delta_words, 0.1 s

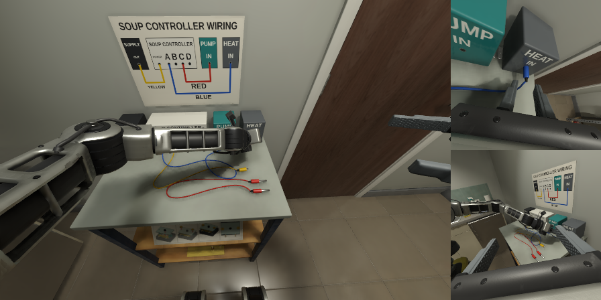R 299 160 183, -89 14 43, 43 -3 90, 110. L 102 392 460, 40 59 70, 89 -42 -16, 30. Base. Camera 1306, 0 70 71, 100 0 0

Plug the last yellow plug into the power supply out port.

R right 0 L left 9 up 3 near 21 tipaway 2 cw 8 tipleft 2 B500500500
